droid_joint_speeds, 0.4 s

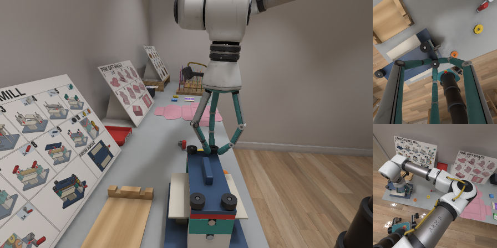R joints 67 60 -84 111 -106 81 41, 418 -223 138, 0 1 -100, -98 -20 0, 19, tips 0 -15 198, 14 8 199, -14 8 199. Torso joints 465. Base. Camera 633 127 364, -35 -86 -38, -93 35 5

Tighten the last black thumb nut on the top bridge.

[-0.12, -0.01, 0.15, 0.00, -0.05, 0.06, 2.08, 0.98, 0.000, 0.000, 0.000, 0.000, 0.000, 0.000, 0.000, 0.000, 0.000, 0.001, 0.000, 0.000, 0.000]
